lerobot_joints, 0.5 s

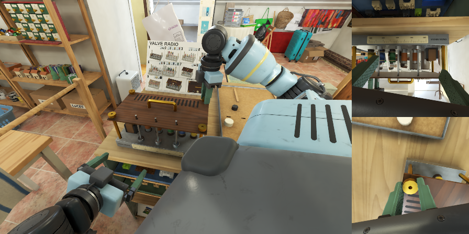R joints 8 79 42 112 88 -114 -31, 348 -535 1007, 1 0 -100, -73 68 0, 25. L joints 108 14 -98 117 -155 40 -130, 411 -170 954, 33 -83 -45, 94 26 20, 110. Torso joints 405. Base. Head -55 40. Camera 163 -70 1320, 44 -63 -64, -82 -57 0
{"right_j1.pos": 7.5, "right_j2.pos": 78.7, "right_j3.pos": 42.4, "right_j4.pos": 112.0, "right_j5.pos": 88.3, "right_j6.pos": -114.5, "right_j7.pos": -31.5, "right_grip.pos": 23, "left_j1.pos": 107.8, "left_j2.pos": 14.5, "left_j3.pos": -97.8, "left_j4.pos": 117.4, "left_j5.pos": -155.4, "left_j6.pos": 40.5, "left_j7.pos": -130.0, "left_grip.pos": 100, "t1.pos": 404.8, "forward.pos": 0.0, "left.pos": 0.0, "turn_left.pos": 0.0, "pan.pos": -55.0, "tilt.pos": 39.9}

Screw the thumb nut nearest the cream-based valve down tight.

{"right_j1.pos": 8.5, "right_j2.pos": 78.5, "right_j3.pos": 41.6, "right_j4.pos": 112.3, "right_j5.pos": 87.8, "right_j6.pos": -114.8, "right_j7.pos": 6.5, "right_grip.pos": 20, "left_j1.pos": 107.8, "left_j2.pos": 14.5, "left_j3.pos": -97.8, "left_j4.pos": 117.4, "left_j5.pos": -155.4, "left_j6.pos": 40.5, "left_j7.pos": -130.0, "left_grip.pos": 100, "t1.pos": 404.8, "forward.pos": 0.1, "left.pos": 0.0, "turn_left.pos": 0.0, "pan.pos": -54.9, "tilt.pos": 39.9}
